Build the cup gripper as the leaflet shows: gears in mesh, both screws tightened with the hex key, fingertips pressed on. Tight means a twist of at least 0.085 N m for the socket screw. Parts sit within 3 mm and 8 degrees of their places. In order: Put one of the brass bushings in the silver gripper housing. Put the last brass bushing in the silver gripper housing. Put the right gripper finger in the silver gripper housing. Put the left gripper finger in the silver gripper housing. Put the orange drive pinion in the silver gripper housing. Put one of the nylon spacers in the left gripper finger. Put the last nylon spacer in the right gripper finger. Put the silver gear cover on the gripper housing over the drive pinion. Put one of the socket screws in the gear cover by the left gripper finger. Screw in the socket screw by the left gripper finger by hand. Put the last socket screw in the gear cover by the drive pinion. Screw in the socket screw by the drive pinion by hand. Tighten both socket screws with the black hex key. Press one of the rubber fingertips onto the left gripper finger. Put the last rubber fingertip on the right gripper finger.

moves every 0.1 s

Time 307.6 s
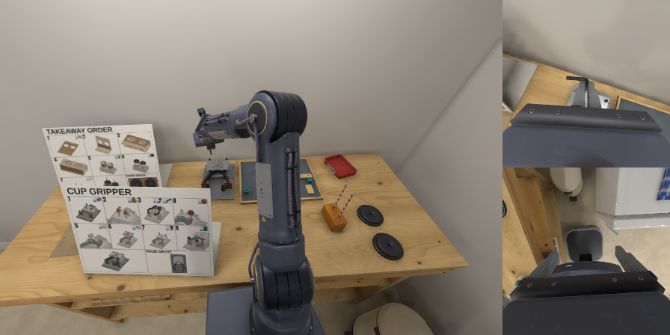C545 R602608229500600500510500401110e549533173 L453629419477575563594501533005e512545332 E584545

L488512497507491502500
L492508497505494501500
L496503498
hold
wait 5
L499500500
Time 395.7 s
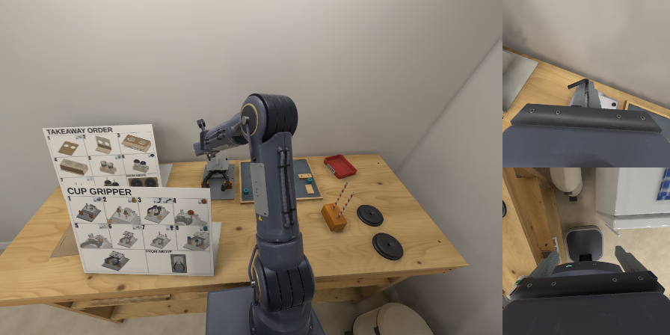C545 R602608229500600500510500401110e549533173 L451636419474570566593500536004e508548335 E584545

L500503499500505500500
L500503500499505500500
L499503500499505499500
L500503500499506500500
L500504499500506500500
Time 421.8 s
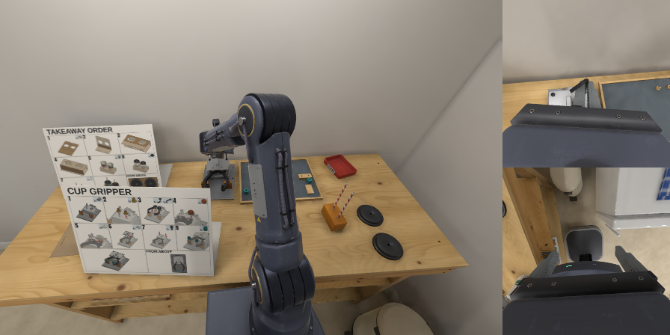C545 R602608229500600500510500401110e549533173 L471636420509571570599500488004e507547333 E584545

L500499499500500500500
hold
hold
hold
hold
hold
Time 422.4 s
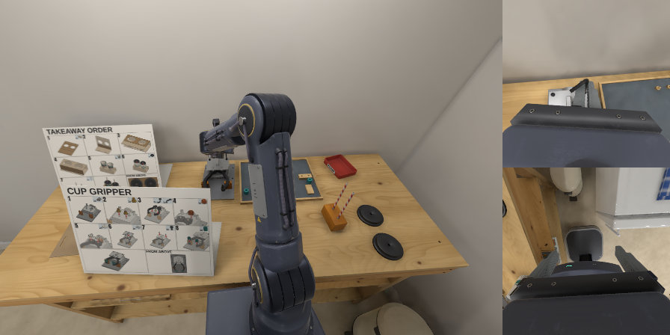C545 R602608229500600500510500401110e549533173 L471636419508571570599500488004e507546333 E584545

L499500499500502500500
L500502499500503500500
L499503499500505500500
L500504499500505500500
L499504500499505500500
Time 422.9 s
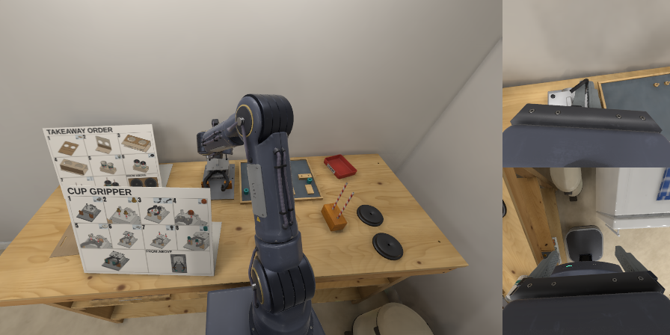C545 R602608229500600500510500401110e549533173 L471637420513570570599500483004e506547334 E584545

L500503500
L499503500499503500500
hold
L500503500499502500500
L500503500499502501500
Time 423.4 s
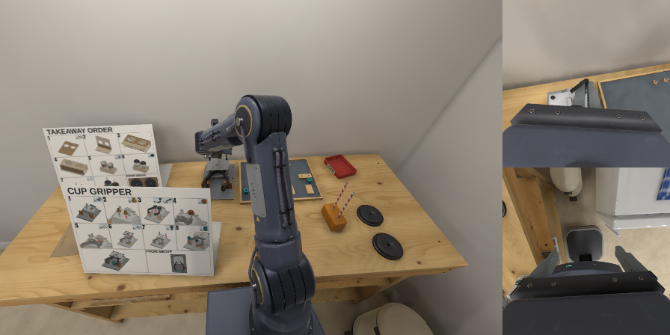C545 R602608229500600500510500401110e549533173 L471637420515570570598499479004e505548335 E584545

hold
L499503499500503500500
hold
L500503499499502500500
L500503499499502501500
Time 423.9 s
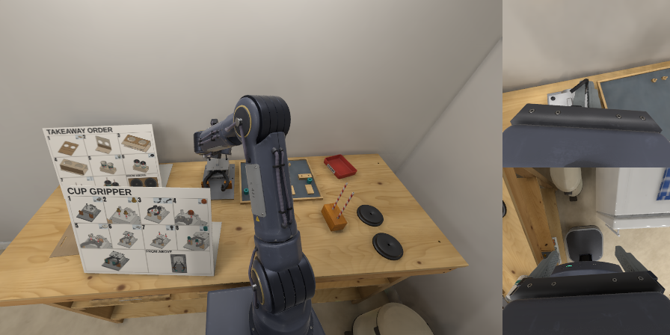C545 R602608229500600500510500401110e549533173 L471637420517570569597500477004e505548335 E584545

hold
L499503499499503500500
hold
L499503499499502500500
L499504499499502500500
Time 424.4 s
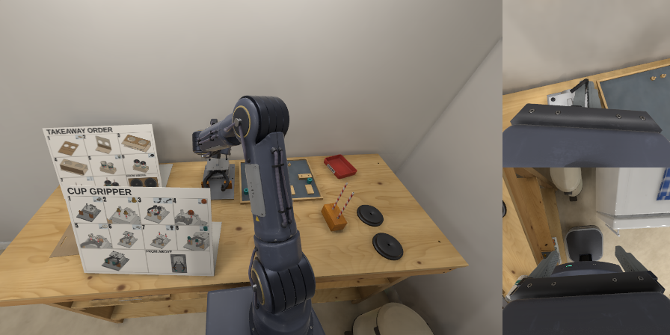C545 R602608229500600500510500401110e549533173 L471637420519570569596500474004e504549335 E584545

hold
L500503499499502501500
L500503499499503501500
L499503499499505500500
L499503499499505500500
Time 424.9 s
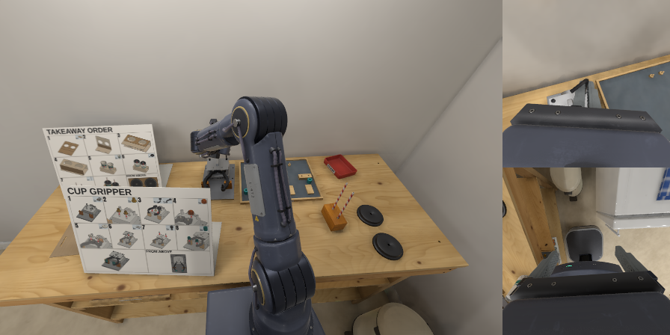C545 R602608229500600500510500401110e549533173 L471636420523570568595499469004e504549336 E584545

hold
hold
L500503499499499501500
L499503500499497500500
L499503500499493500500
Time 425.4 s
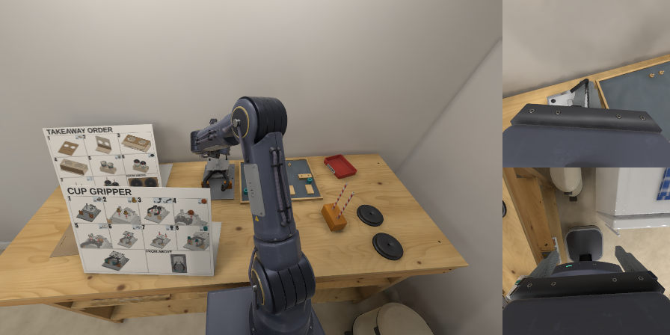C545 R602608229500600500510500401110e549533173 L471637420522570568596499471004e504550336 E584545

L499502500499490500500
L500501499499489501500
L499499499499489500500
L500495499500491500500
L500491500500495500500
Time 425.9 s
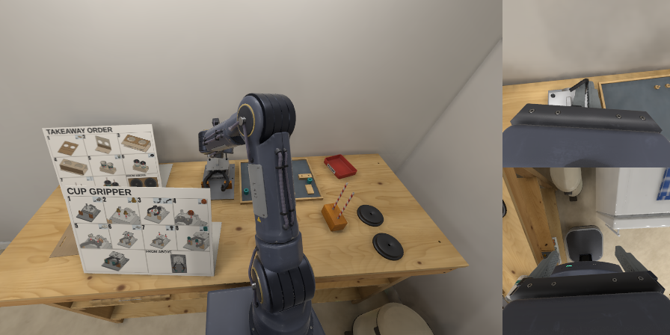C545 R602608229500600500510500401110e549533173 L471636420509571570599500487004e507547333 E584545

L500488500500498500500
L499488499
L500489499
L500491499
L500494499
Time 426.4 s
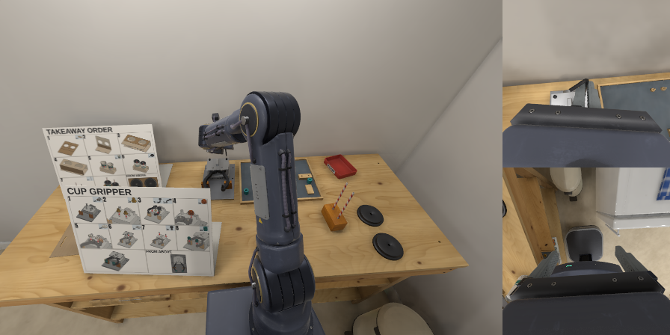C545 R602608229500600500510500401110e549533173 L471631420509571570599500488004e508545330 E584545

L500495499
hold
hold
hold
L502499497499501501500
L505498495497502501500
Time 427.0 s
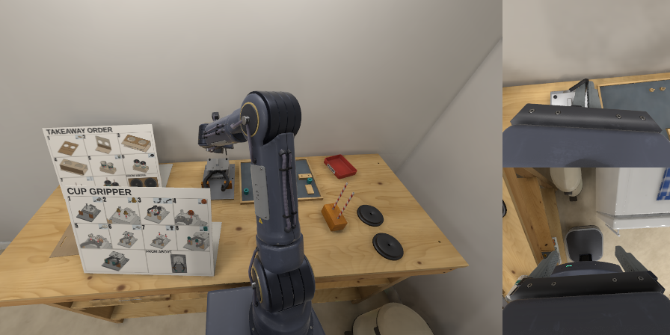C545 R602608229500600500510500401110e549533173 L472630420509571570599500488004e509544330 E584545

L511497493493503502500
L516496490490505503500
L521495487488507504500
L523494486486508505500
L523494486485508505500
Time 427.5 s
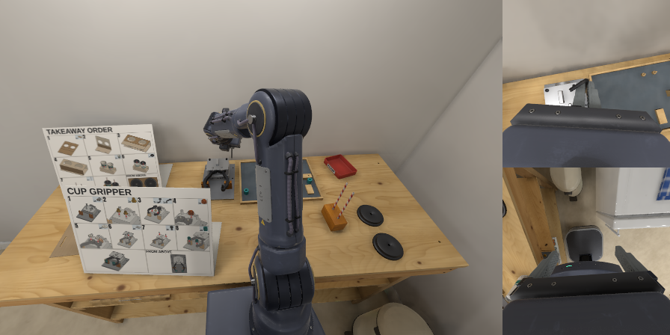C545 R602608229500600500510500401110e549533173 L480628415510583555597503478004e512541326 E584545

L523494486485508505500
L522494486485508505500
L522493486485508505500
L523494485485508505500
L523495483486508505500
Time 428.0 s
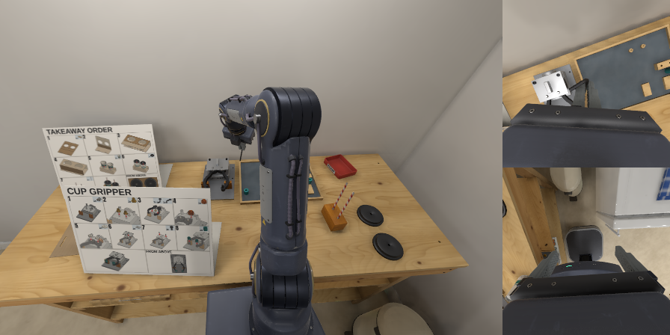C545 R602608229500600500510500401110e549533173 L492626408508595530593504464004e515540323 E584545

L524494483486508505500
L524494483485508505500
L524495485485508505500
L523497486486508506500
L523501486489509507500
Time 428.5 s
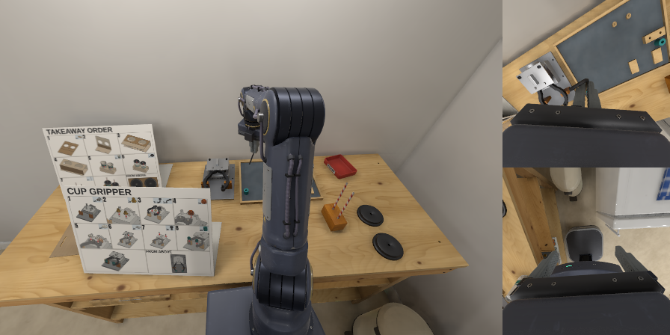C545 R602608229500600500510500401110e549533173 L505623401501600505587502450004e517540324 E584545

L523507487491511508500
L523512488492512509500
L523515489493513509500
L524515490494513509500
L525515490494513510500
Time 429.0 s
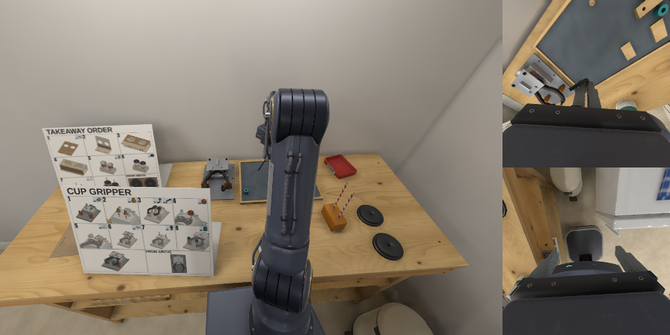C545 R602608229500600500510500401110e549533173 L516629395486599493575506434004e521542327 E584545

L525515490494513510500
L526516489494513510500
L524516488494513509500
L524515489494513509500
L524514489494513509500
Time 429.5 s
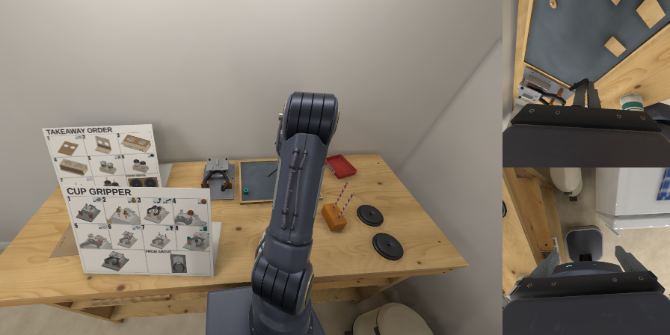C545 R602608229500600500510500401110e549533173 L530638390465593488555509417004e528546332 E584545

L525515489494513510500
L525515489495513510500
L525515490494513510500
L525514491494513509500
L526516491494513510500
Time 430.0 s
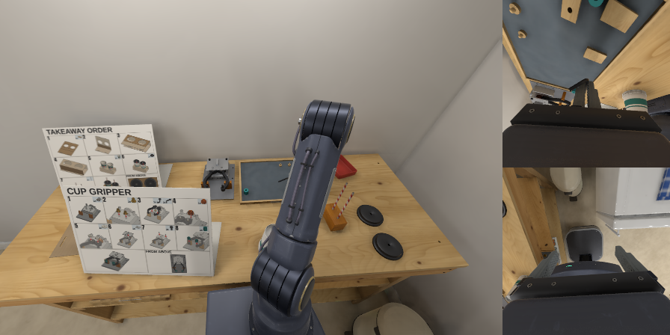C545 R602608229500600500510500401110e549533173 L543646385447584488532507406004e540553337 E584545

L526514491495513509500
L526514491494513509500
L522511493495511508500e522520507
L518511494496510508500
L512507496497507505500
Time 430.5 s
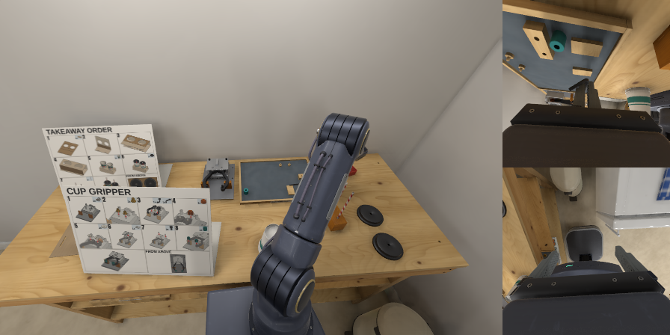C545 R602608229500600500510500401110e549533173 L555653382432573494511502401004e552562340 E584545

L507504496498505503500
L502500498
hold
L499499499500500500500
hold
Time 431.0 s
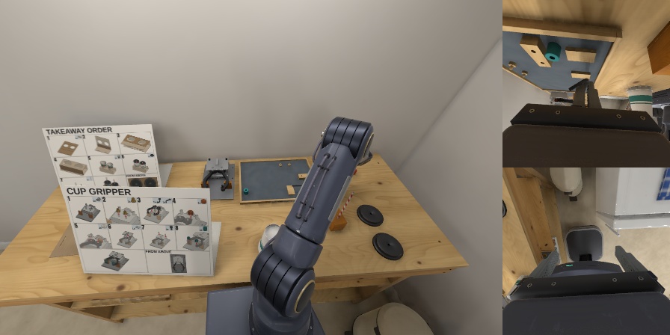C545 R601608229500600500510500401110e549533173 L558654381430571496506500400004e554564340 E584545

hold
L499502499
L498506498
L497510498
L497512499
